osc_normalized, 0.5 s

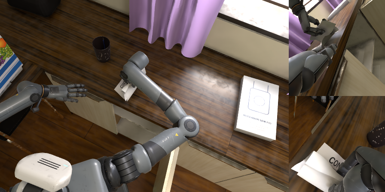R 495 -379 828, -29 -23 -93, 73 57 -37, 0, tips 17 35 124, 24 50 125, 6 50 125, -13 49 122. L 541 -45 776, 9 -21 -97, 9 98 -20, 28, tips 58 -103 74, 33 -142 96, 6 -153 101, -22 -144 97. Camera -48 -201 1883, 39 -19 -90, -33 -94 5

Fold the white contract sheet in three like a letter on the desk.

[0.107, 0.088, -0.178, -0.331, 0.437, 0.005, 0.99, 0.000, 0.000, 0.000, 0.000, 0.000, 0.000, 0.000, 0.000, 0.000, 0.000, 0.000, 0.000, 0.000, -0.001, 0.000, 0.000, 0.000, 0.000, 0.42, 0.000, 0.000, 0.000, 0.000, 0.000, 0.000, 0.000, 0.000, 0.000, 0.000, 0.000, 0.000]
